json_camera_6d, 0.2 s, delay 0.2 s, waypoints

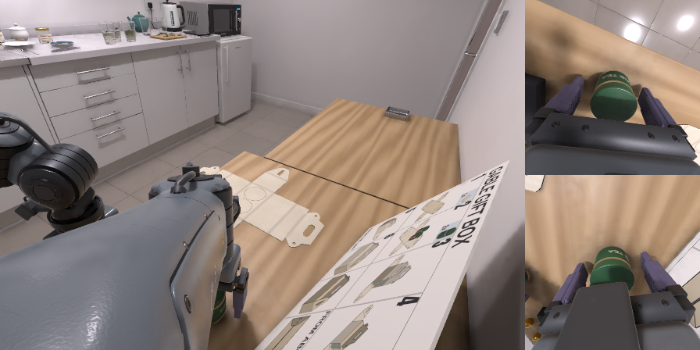R -89 207 441, -6 83 56, 98 16 -13, 94. L -283 173 475, -6 83 56, 36 -51 78, 94. Base. Camera 451, 6 -83 -56
{"right": {"position": [-0.089, 0.207, 0.441], "rotation": [0.192, -0.541, 0.819, 0.980, 0.157, -0.126], "gripper": 0.094}, "left": {"position": [-0.283, 0.173, 0.475], "rotation": [-0.932, -0.245, 0.268, 0.359, -0.507, 0.784], "gripper": 0.094}, "base": [0.000, 0.000, 0.000]}

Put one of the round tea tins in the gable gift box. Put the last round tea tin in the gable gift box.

{"right": {"position": [-0.089, 0.207, 0.441], "rotation": [0.192, -0.541, 0.819, 0.979, 0.157, -0.126], "gripper": 0.089}, "left": {"position": [-0.283, 0.173, 0.474], "rotation": [-0.937, -0.234, 0.258, 0.344, -0.511, 0.788], "gripper": 0.085}, "base": [0.000, 0.000, 0.000]}
